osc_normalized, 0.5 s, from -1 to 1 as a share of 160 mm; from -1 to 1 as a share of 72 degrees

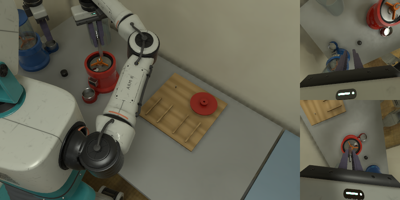R 519 17 244, 0 0 -100, -68 73 0, 15. L 537 272 186, 0 0 -100, -65 -76 0, 22. Base. Camera -147 -428 996, 53 19 -83, 33 -94 0

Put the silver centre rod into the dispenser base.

[-0.015, 0.057, -0.067, -0.002, -0.004, 0.008, 1.00, 0.000, 0.000, 0.000, 0.000, 0.000, 0.000, 0.66, 0.000, 0.000, 0.000]
